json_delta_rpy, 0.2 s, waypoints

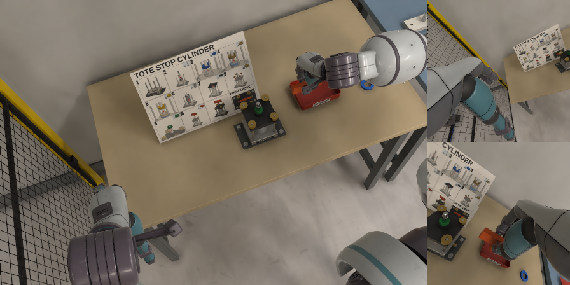R 675 -88 248, 5 -1 -100, 98 -21 5, 9, tips 21 42 153, 29 71 155, 5 72 154. L 435 551 594, 0 0 -100, -100 0 0, 119, tips 21 14 152, 30 -130 154, 6 -130 154. Base. Camera 121 444 1350, 44 -14 -89, -52 -85 -12

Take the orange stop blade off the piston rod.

{"right": {"position": {"x": -19.8, "y": -48.3, "z": -16.4}, "rotation": {"roll": 0.0, "pitch": 0.0, "yaw": -0.5}, "grip": 0.00, "thumb": {"thumb_x": 2.2, "thumb_y": 22.7, "thumb_z": -7.8}, "index": {"index_x": -0.4, "index_y": -15.4, "index_z": -5.8}, "middle": {"middle_x": 0.5, "middle_y": -7.1, "middle_z": -3.1}}, "left": {"position": {"x": -0.7, "y": -0.6, "z": 1.2}, "rotation": {"roll": 0.2, "pitch": 0.0, "yaw": 0.0}}, "base": {"forward": -0.1, "left": 0.0, "turn_left": 0.0}}
